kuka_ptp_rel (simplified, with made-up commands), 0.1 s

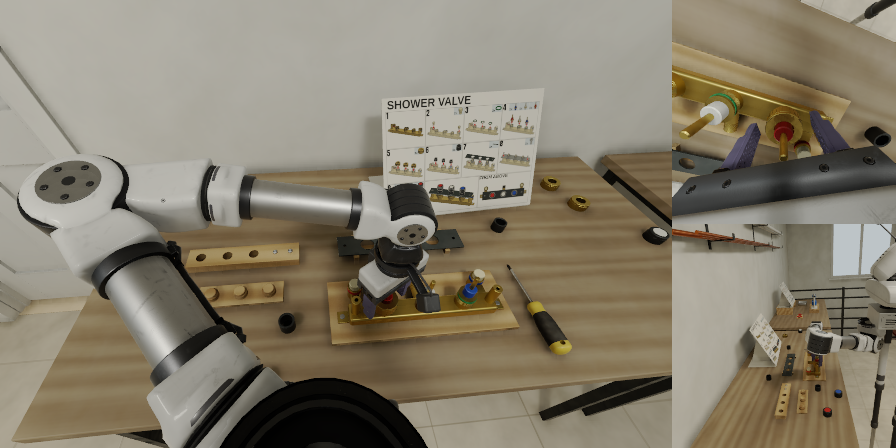R joints -47 105 87 142 78 81 55, 506 -126 72, 0 0 -100, -51 86 0, 70. Torso joints 594. Base. Head -6 47. Camera 249 -8 565, 68 -7 -73, -10 -100 0

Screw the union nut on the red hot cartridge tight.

PTP_REL {A1 -0.24, A2 0.66, A3 0.19, A4 0.06, A5 -0.27, A6 -0.69, A7 -6.60}
